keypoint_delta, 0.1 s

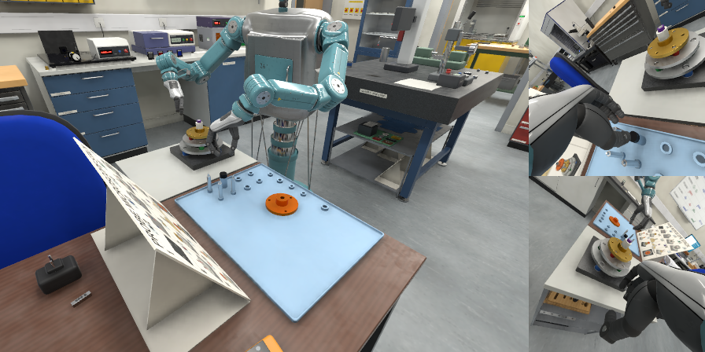R -354 400 1126, 1 100 0, 39 0 -92, 30, tips 16 16 107, 16 78 108, 6 44 74. L -114 384 751, 0 100 1, 100 0 -2, 25, tips 15 -27 124, 24 -67 125, 6 -67 125. Base. Camera 514, 2 53 85, 100 -3 0

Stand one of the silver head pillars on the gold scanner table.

R500500500498500504502500496t500500500i500500500m500500500 L516511472496501499505501501t500500500i500500500m500500500
